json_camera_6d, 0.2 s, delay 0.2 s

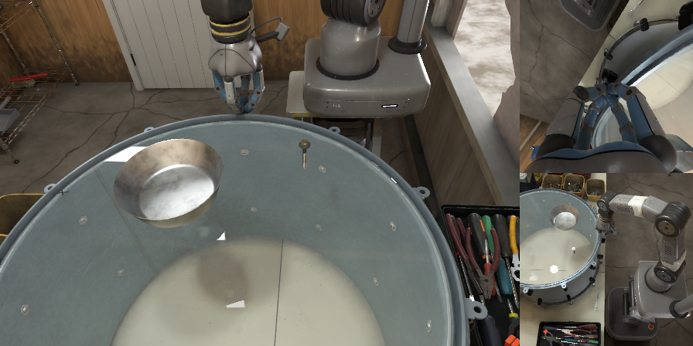R -32 -120 642, 8 69 72, -28 71 -65, 4, tips 0 -10 125, 11 0 125, 0 7 121, -12 0 125. Camera 751, -8 -69 -72
{"arm": {"position": [-0.032, -0.120, 0.642], "rotation": [0.956, 0.151, -0.252, -0.282, 0.709, -0.647], "gripper": 0.004, "thumb": [0.000, -0.010, 0.125], "index": [0.011, 0.000, 0.125], "middle": [0.000, 0.007, 0.121], "ring": [-0.012, 0.000, 0.125]}}

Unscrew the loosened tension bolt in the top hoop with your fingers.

{"arm": {"position": [-0.031, -0.118, 0.644], "rotation": [0.812, -0.468, 0.350, 0.578, 0.558, -0.595], "gripper": 0.000, "thumb": [0.000, -0.002, 0.118], "index": [0.003, 0.000, 0.119], "middle": [0.000, 0.006, 0.124], "ring": [0.001, 0.000, 0.117]}}
